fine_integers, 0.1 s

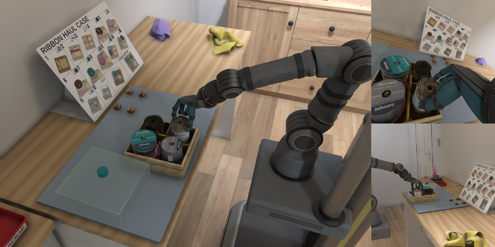R 423 103 104, 21 32 -92, 83 -55 0, 36, tips 13 6 105, 13 71 105, 5 37 53. Base. Camera 180 770 749, 24 -70 -67, -95 -32 0
42302,10327,10388,-25674,-13800,-5148,3607,1262,555,10451,1306,7098,10547,522,3748,5318,0,0,0

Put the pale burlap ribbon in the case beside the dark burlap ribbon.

42248,10336,8684,-25668,-13794,-5142,2107,1312,1405,10401,1356,6298,10497,524,3755,5317,-4,-16,-1
